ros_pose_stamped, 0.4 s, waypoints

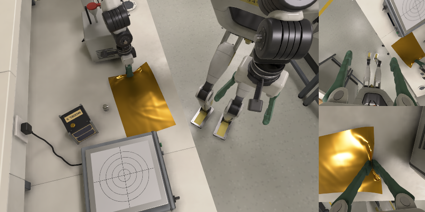R 435 -416 13, 1 1 -100, -63 -78 -2, 1. L 579 117 384, 0 0 -100, 0 -100 0, 124. Camera 961 98 951, -41 -27 -87, -52 85 -2
right_pose: {position: {x: 0.4350, y: -0.4158, z: 0.0127}, orientation: {x: -0.942, y: 0.334, z: -0.004, w: 0.007}}
right_gripper: {position: 0.0013}
left_pose: {position: {x: 0.5794, y: 0.1172, z: 0.3839}, orientation: {x: 1.000, y: 0.000, z: 0.000, w: 0.000}}
left_gripper: {position: 0.1240}

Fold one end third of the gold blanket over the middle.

right_pose: {position: {x: 0.4300, y: -0.4222, z: 0.0207}, orientation: {x: -0.943, y: 0.334, z: 0.000, w: -0.005}}
right_gripper: {position: 0.0017}
left_pose: {position: {x: 0.5799, y: 0.1168, z: 0.3838}, orientation: {x: 1.000, y: 0.000, z: 0.000, w: 0.000}}
